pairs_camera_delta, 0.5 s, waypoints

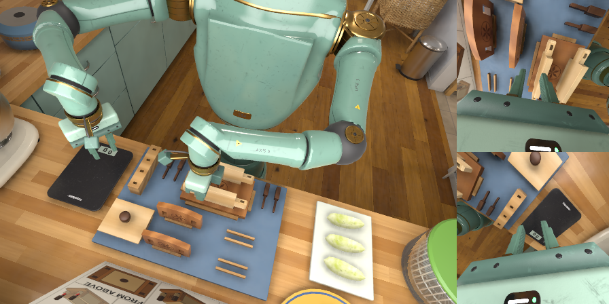R -312 -5 671, -8 58 81, -79 46 -41, 34. L -65 97 684, -9 58 81, 28 -76 58, 30. Base. Camera 758, 9 -58 -81

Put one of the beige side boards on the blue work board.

R: position x=+0 y=+0 z=+0 | L: position x=+31 y=-4 z=+29 rotation rx=+0.4 ry=+0.2 rz=-0.2 | base forward=+0 left=+0 turn_left=+0.0
